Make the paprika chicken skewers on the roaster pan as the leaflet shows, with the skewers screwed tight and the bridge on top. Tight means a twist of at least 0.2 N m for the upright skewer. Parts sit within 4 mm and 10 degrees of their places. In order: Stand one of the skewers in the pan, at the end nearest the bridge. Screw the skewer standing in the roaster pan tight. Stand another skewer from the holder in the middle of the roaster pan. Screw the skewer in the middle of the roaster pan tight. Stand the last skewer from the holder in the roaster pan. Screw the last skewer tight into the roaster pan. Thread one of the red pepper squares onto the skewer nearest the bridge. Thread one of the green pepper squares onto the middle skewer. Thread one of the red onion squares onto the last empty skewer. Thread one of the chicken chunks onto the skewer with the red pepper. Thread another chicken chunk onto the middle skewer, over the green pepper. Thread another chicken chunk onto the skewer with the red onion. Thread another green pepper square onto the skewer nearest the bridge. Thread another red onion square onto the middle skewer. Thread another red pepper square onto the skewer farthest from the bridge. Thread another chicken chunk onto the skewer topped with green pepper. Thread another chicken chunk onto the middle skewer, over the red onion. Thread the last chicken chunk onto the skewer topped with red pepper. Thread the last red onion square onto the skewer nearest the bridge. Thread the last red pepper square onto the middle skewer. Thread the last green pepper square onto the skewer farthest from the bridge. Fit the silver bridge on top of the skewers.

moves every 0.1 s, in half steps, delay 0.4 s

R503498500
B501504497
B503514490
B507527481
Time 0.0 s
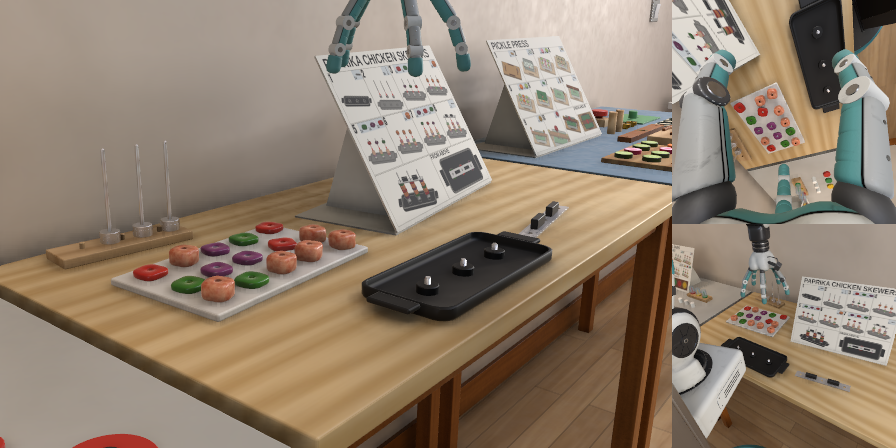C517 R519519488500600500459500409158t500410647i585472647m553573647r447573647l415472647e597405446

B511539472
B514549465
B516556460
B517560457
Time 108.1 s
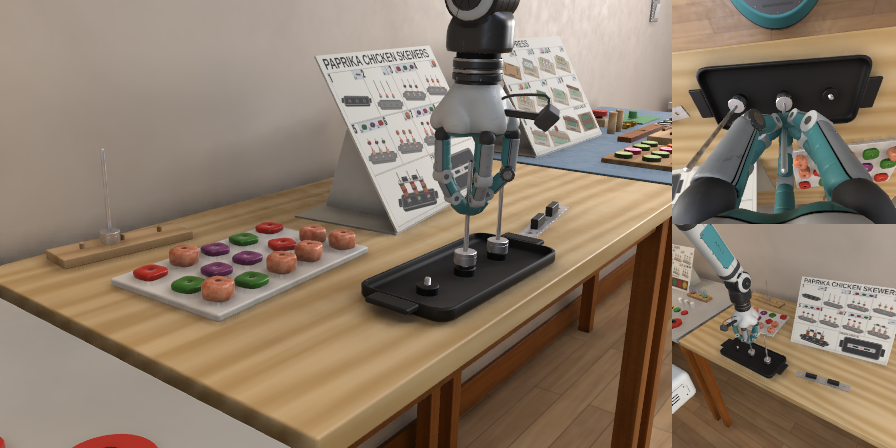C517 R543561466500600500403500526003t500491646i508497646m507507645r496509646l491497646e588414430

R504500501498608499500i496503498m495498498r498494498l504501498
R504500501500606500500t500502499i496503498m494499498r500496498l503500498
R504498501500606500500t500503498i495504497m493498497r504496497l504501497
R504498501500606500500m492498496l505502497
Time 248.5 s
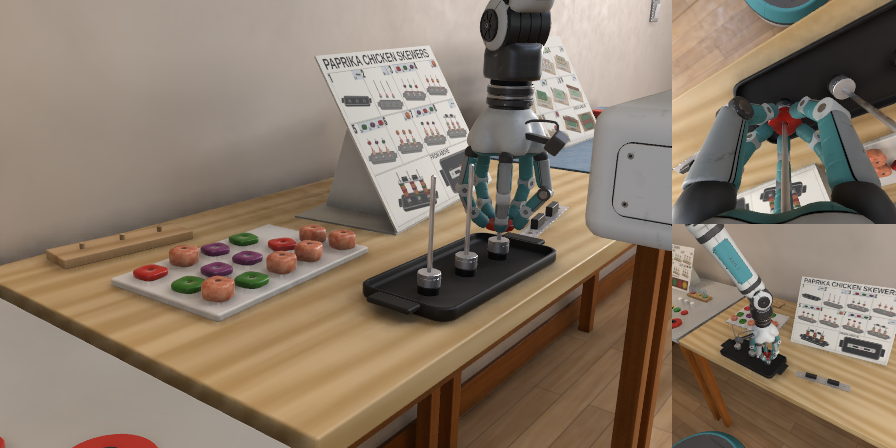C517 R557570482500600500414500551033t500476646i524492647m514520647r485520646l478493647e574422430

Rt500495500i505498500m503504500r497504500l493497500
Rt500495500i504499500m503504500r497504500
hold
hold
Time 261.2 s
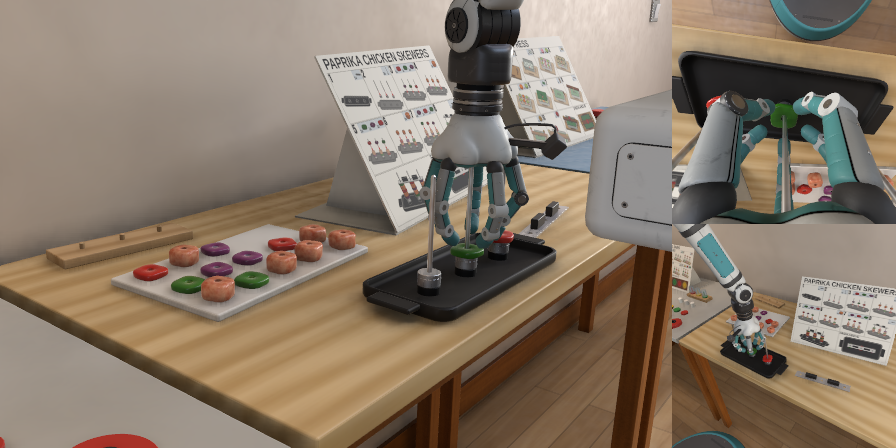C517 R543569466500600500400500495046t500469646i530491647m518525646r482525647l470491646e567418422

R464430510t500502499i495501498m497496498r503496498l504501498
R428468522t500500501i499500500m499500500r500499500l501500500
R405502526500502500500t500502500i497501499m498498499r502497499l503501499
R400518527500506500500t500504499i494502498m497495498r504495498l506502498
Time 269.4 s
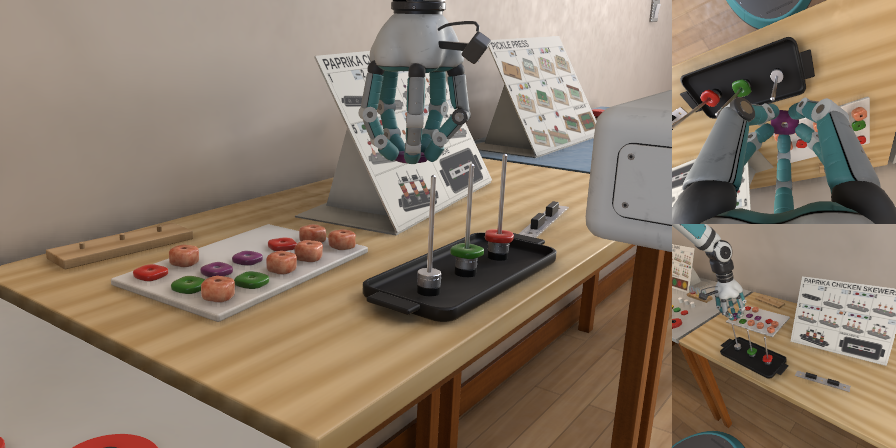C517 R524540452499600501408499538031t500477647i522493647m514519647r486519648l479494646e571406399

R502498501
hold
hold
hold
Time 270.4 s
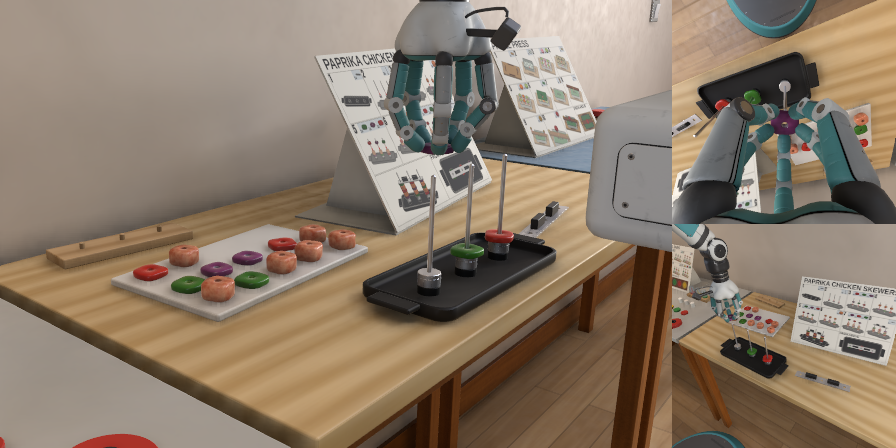C517 R529538450500600500408500539031t500477647i522493646m514519647r486519648l479494646e576404394

R502534501
R502554501
R502574501
R503586499
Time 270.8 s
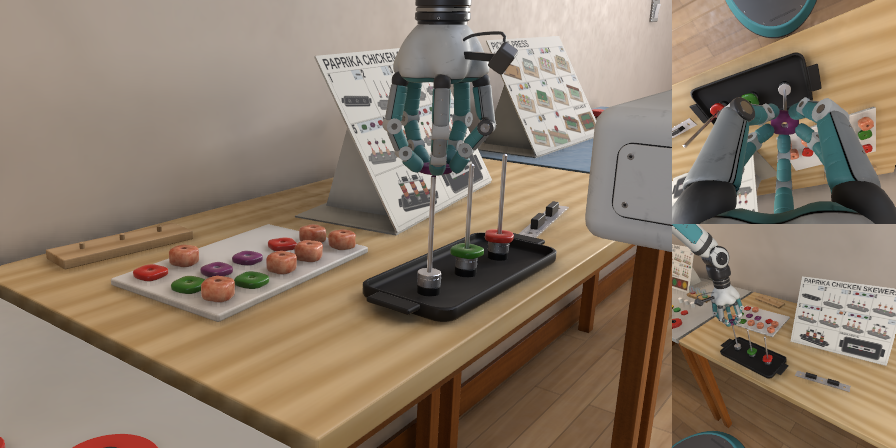C517 R529545450500600500408500539031t500477647i522493646m513519647r486519648l479494646e573406398

R503584499
R503562499
R503536499t500504498i495503498m496494497r506493496l504502498
R503516499t500501499i498501499m499498499r502498499l501501499
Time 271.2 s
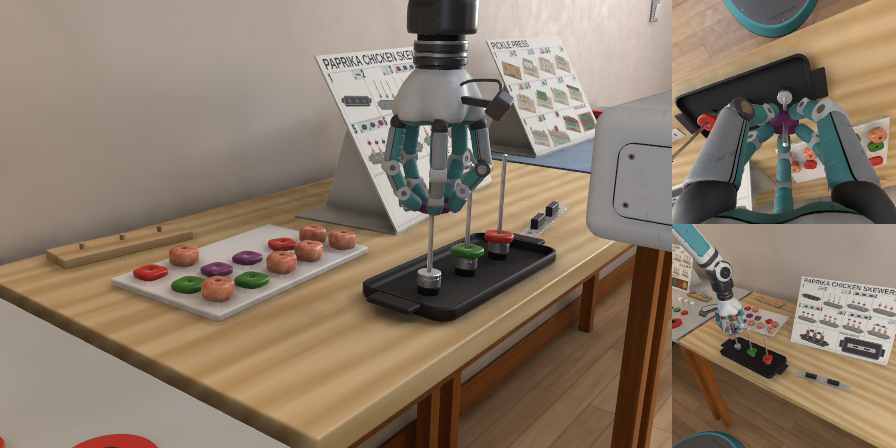C517 R529558450500600500408500539031t500476647i522493646m513519646r486519648l479494646e567410405

Rt500499500i501500500m500501500r500501500l499500500
hold
Rt500499500i501500500m500501500r499501500l499500500
Rt500499500i501500500m501501500
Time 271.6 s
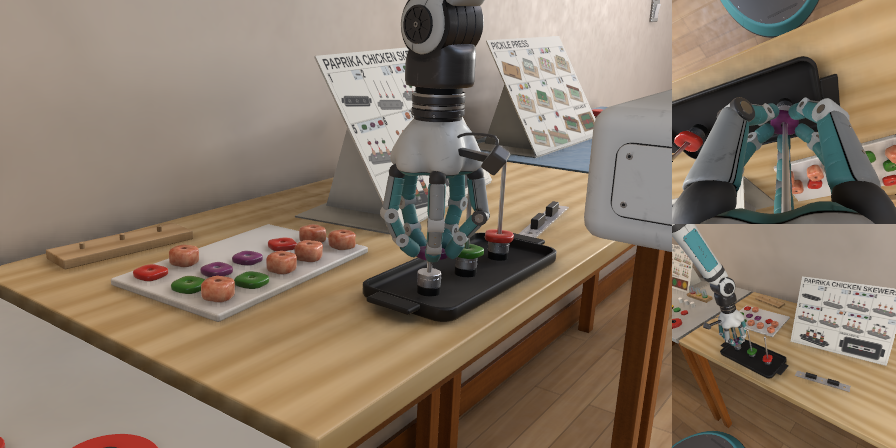C517 R529570450500600500408500539031t500476647i522493646m513519647r486519648l479494646e559416414

Rt500497500i503499500m502502500r498502500l497499500
Rt500494500i506498500m504504500r496505499l494498500
Rt500495500i505499500
Ri503499500r498503499l495498501
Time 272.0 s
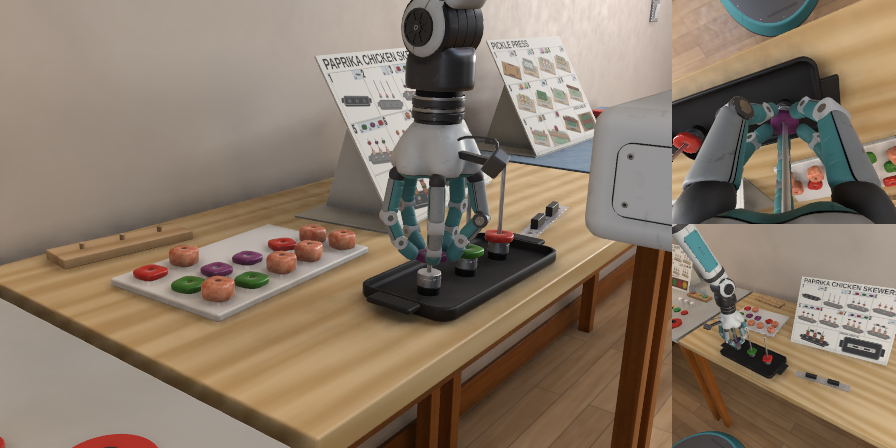C517 R529570450500600500408500539035t500475647i524492647m514521647r485521648l478494646e559417415

hold
hold
hold
hold
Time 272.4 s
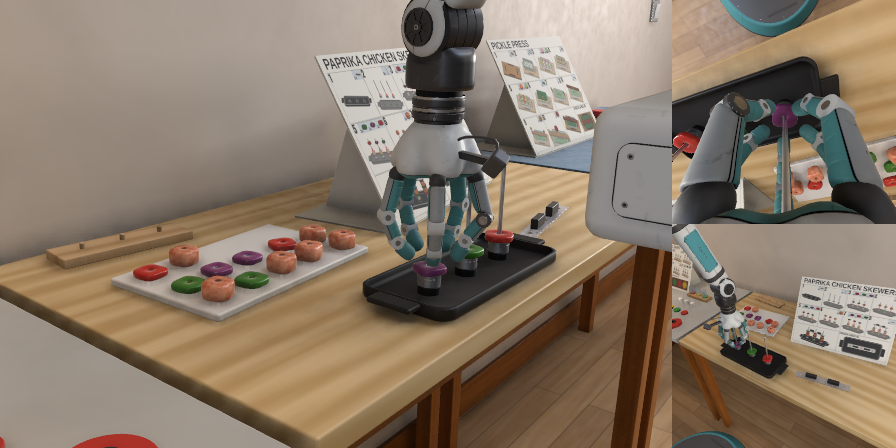C517 R529570450500600500408500539044t500470647i528491647m517524647r482524647l473492646e559417415

R503482499
R503462499
R502434501
R502410501
R502396501
R497400503500498500500t500501500i499500500m499499500r501499500l501500500
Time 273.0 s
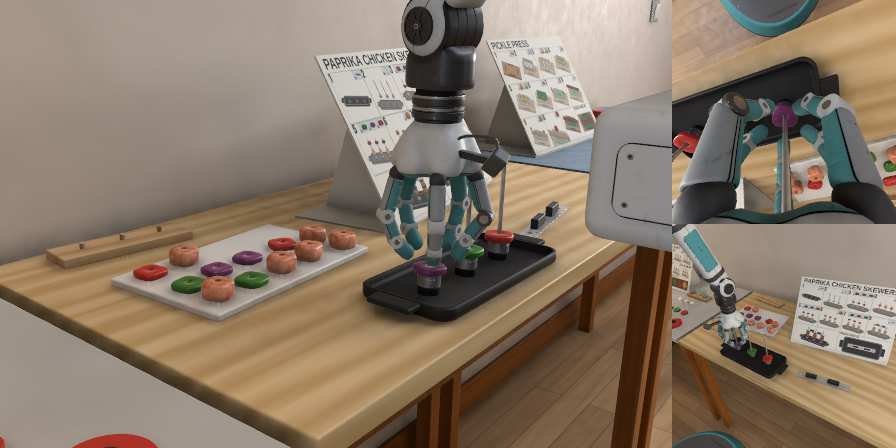C517 R529569450500600500408500539045t500469647i529491647m518525647r482525647l471491647e560416414

R473432526500486500500
R449474551498474499500
R432518562498476499500
R426544560500486500500
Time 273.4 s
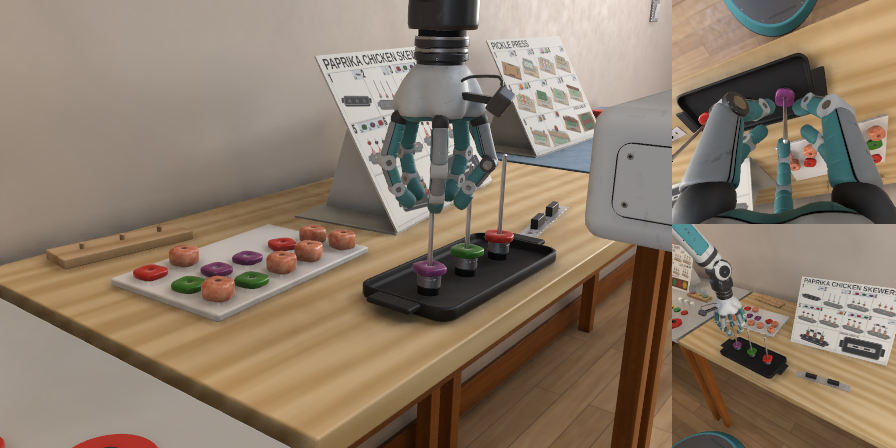C517 R529551450500600500408500539046t500469647i529491647m518525647r482525647l471491647e569408402

R428558554500490500500
R431564549502492501500
R432566545501492503500
R433564543501490503500
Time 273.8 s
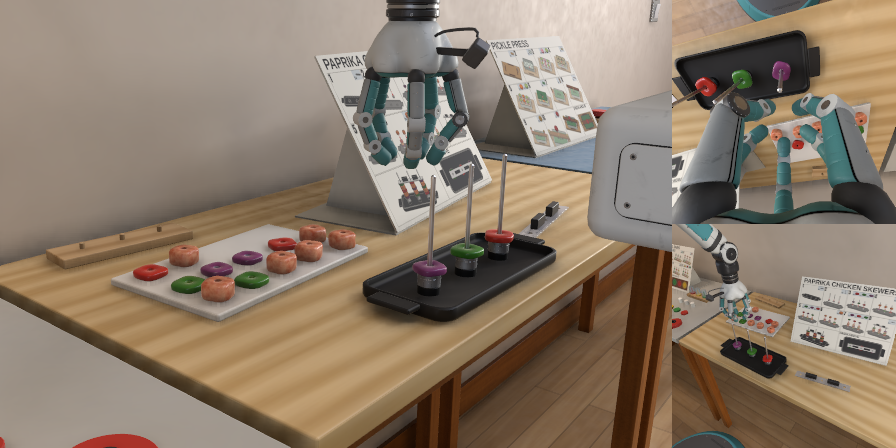C517 R520544459500600500403500526043t500470647i528491647m517524647r482524647l472491647e567409405

R440558540502490501500
R450550531502492501500
R466534522501494503500
R481520512501496503500
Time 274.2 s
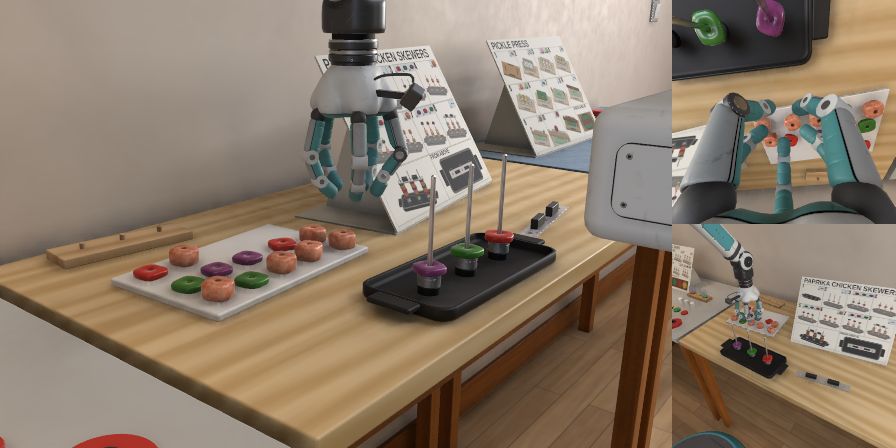C517 R504558470501600499402501520043t500470647i528491647m517524647r483524647l472491647e552422418

R493508506
R499502502
hold
hold
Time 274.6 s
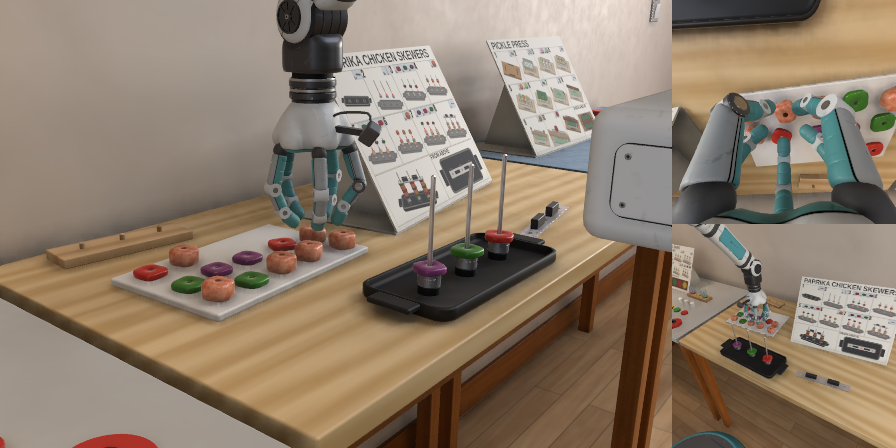C517 R493569477501600500401501513043t500470647i528491647m517524647r483524647l472491647e543434425

hold
R503506499
R503516499
R503526499
R503532499
R503528499
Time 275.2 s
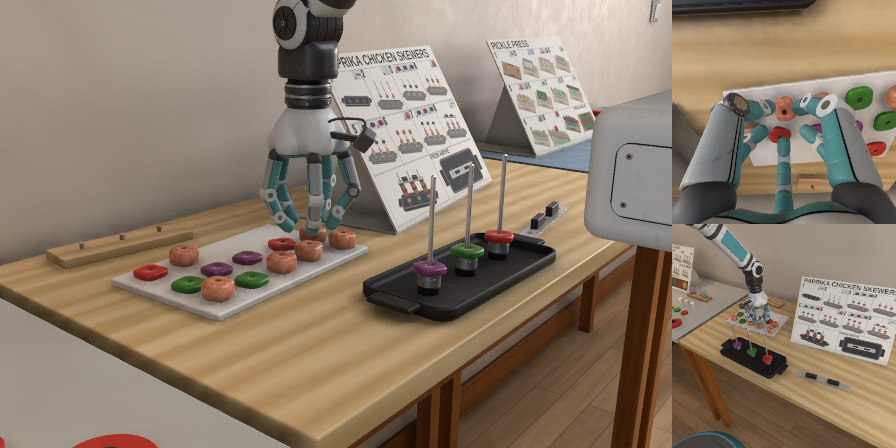C517 R492570477500600500401500513043t500470647i528491647m517524647r483524647l472491647e542435426

R503520499
R502508501
hold
hold
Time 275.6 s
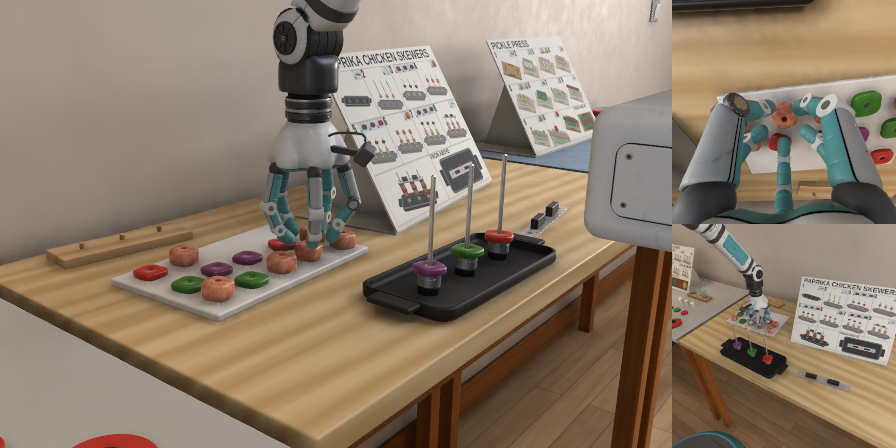C517 R492576477500600500401500513043t500470647i528491647m517524647r483524647l472491647e540439428

Rt500505500i497501500m498497500r502497500l504501500
Rt500506500i495502500m497495500r503496500l505501500
Rt500506500m497495500r503496500l505501500
Rt500506500i495502500m497495500r503496500l505502500
Rt500506500i495502500m496495500r503496500l505502500
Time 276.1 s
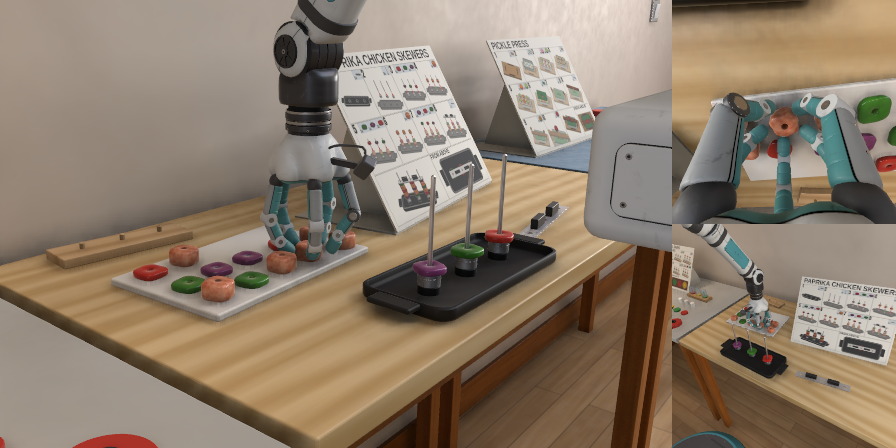C517 R492578477500600500401500513043t500470647i528491647m517524647r483524647l472491647e540440428

Rt500501499i499500500m499499499r503496500l501500500
Rt500504498i497501499m497496498r502498499l504501498
Rt500507496i492502496m494492495r504494496l508502496
Rt500511496i488503494m492489494r507491494l513504494
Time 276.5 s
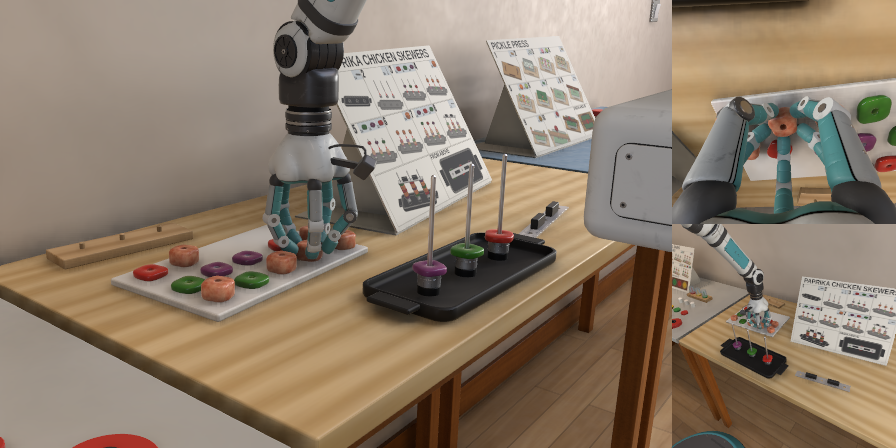C517 R492578477500600500401500513033t500476647i524493647m515520647r485520647l476492647e540440428

Rt500511495i486504493m491488493r508489493l514504493
Ri487503494
R503490499
R503474499l512504494
R503462499
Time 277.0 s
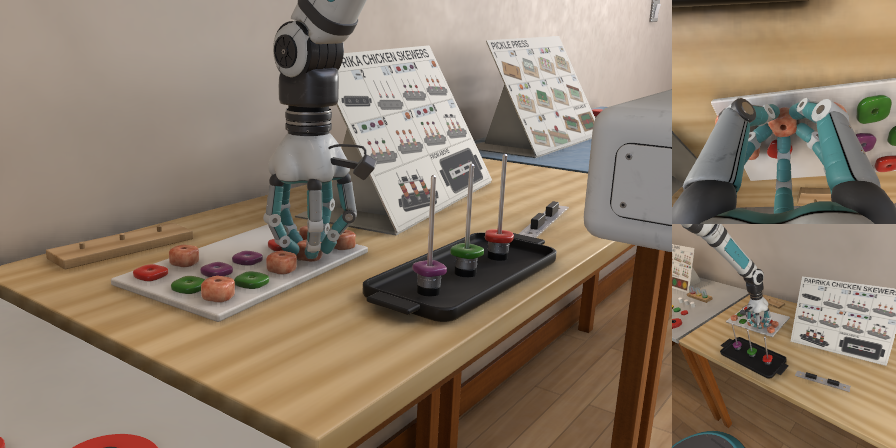C517 R492578477500600500401500513029t500478647i522493647m514519647r487518647l478493647e540440428

R502458501
R502468501
R502484501
R503496499
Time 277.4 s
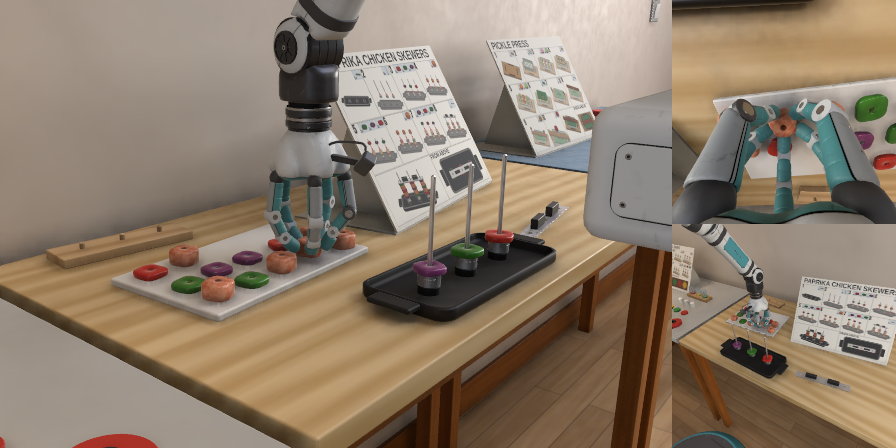C517 R492576477500600500401500513029t500478647i522494646m513518647r487518646l479493647e541438428

hold
hold
R516490502500504500500
R533482502500508500500
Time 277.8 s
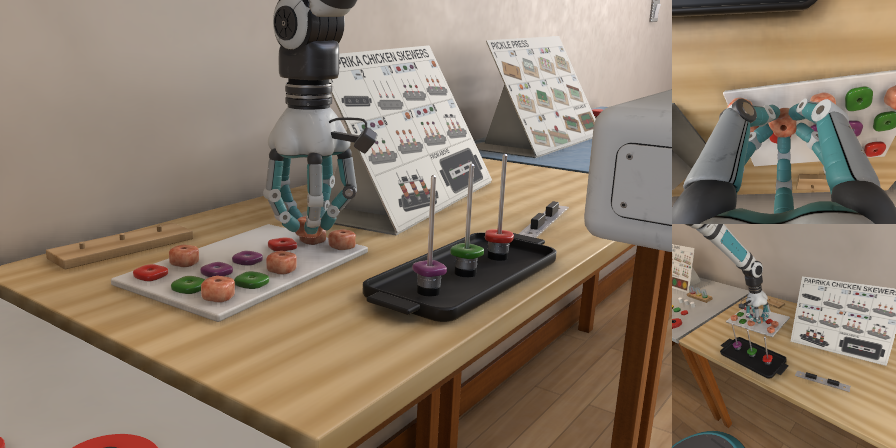C517 R492570477500600500401500513029t500478647i521494646m513518647r487518646l479493647e542435426

R561468503500516500500
R581456507500524500500
R595450508500526500500
R598450507500528500500
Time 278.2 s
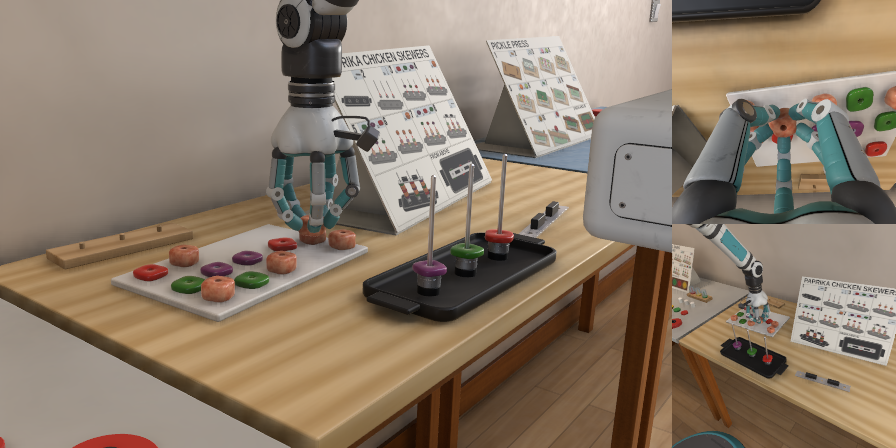C517 R494569478500600500401500515029t500478647i521494646m513518647r487518646l479493647e543434426

R598450507500528500500
R598448507498528499500
R598448507498528499500
R597450509501528498500
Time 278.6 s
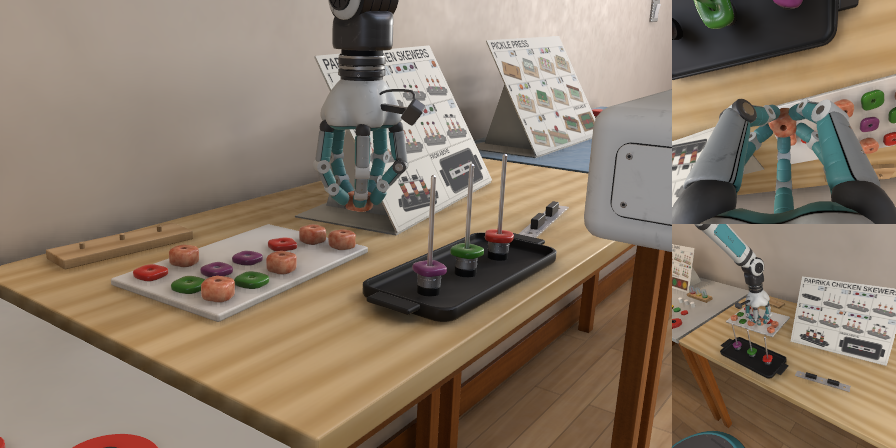C517 R511560479500600500405500531028t500478647i521494646m513518647r487518646l479493647e553425423

R597450509501528498500
R595450508499526497500i488501494
R585454506498524499500
R571462503500520500500
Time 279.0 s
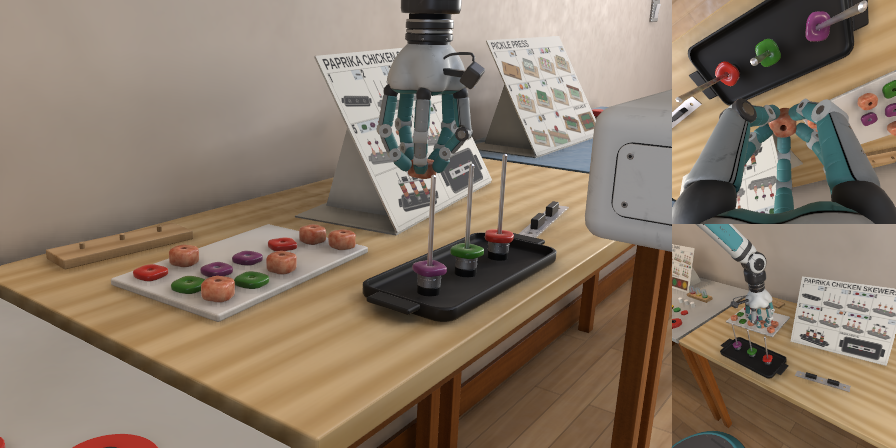C517 R532549480499600500414499550028t500478647i521494646m513518647r487518646l479493647e567416418

R550474504501514498500
R530484500499508497500
R515492499
R504496500500502500500
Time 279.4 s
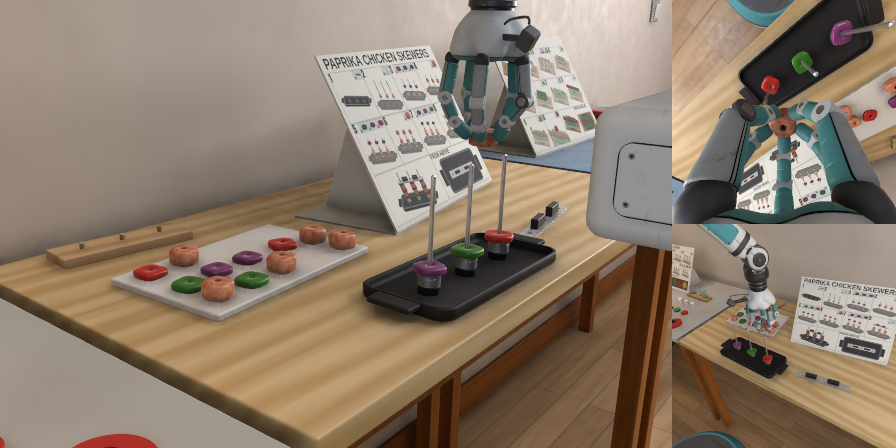C517 R552538482499600500426499567028t500478647i521493646m514518647r487518646l479493647e579409410

hold
hold
Rm491490494r506489494l512503494
hold
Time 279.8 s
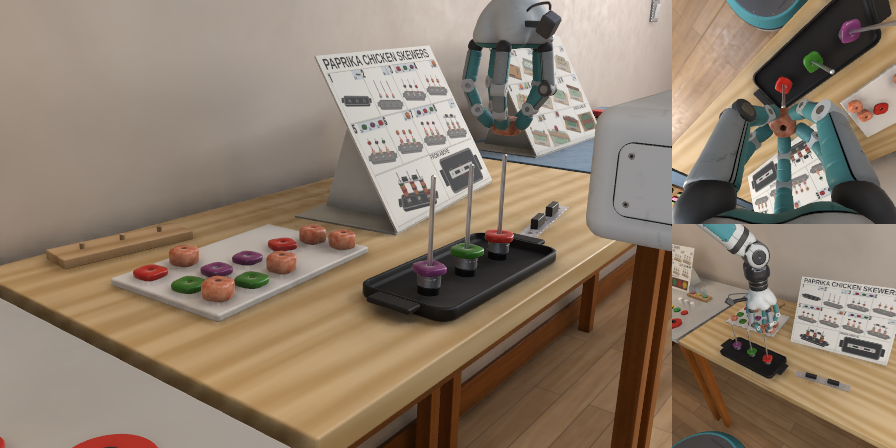C517 R556536482500600500428500570028t500478647i521493646m514518647r487518646l479493647e581408409

hold
hold
hold
R501500498
hold
